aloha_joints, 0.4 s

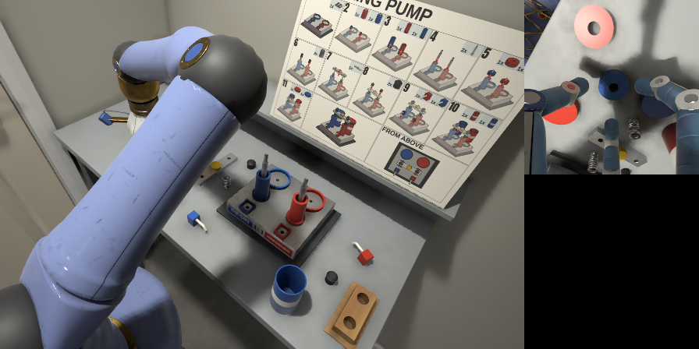R joints -164 -55 -108 105 -58 66 72, 442 244 50, 0 1 -100, 100 8 0, 57, tips 0 -36 147, 32 18 146, -32 18 147. Torso joints 529. Base. Camera 105 -231 589, 61 32 -73, 54 -84 8
[-2.860, -0.955, -1.893, 1.838, -1.004, 1.152, 1.249, 0.40, 0.000, -0.036, 0.147, 0.032, 0.018, 0.146, -0.032, 0.018, 0.147, 0.529, 0.000, 0.000, 0.000]

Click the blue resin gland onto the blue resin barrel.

[-2.862, -0.975, -1.891, 1.837, -1.023, 1.156, 1.256, 0.40, 0.000, -0.036, 0.147, 0.032, 0.018, 0.147, -0.032, 0.018, 0.146, 0.530, 0.000, 0.000, 0.000]
